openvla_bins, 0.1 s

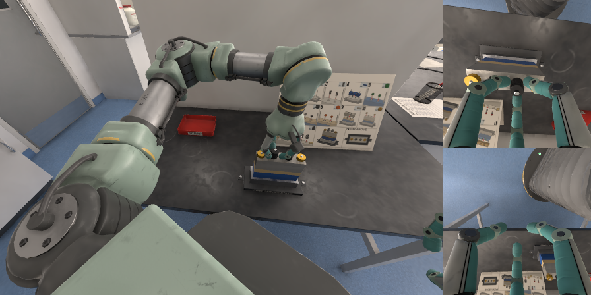R 344 180 241, 0 70 72, -80 -43 42, 41, tips 0 -29 146, 24 14 146, -24 14 146. L 160 14 483, 0 69 72, -87 35 -34, 27, tips 0 21 147, 19 -11 147, -19 -11 147. Base. Head 37 46. Camera 1331, 0 -69 -72

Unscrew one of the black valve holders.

128 128 128 128 128 128 73 128 128 128 128 128 128 128 128 128 128 128 128 128 112 111 33 128 127 128 127 128 128 129 128 128 128 128 128 128 128
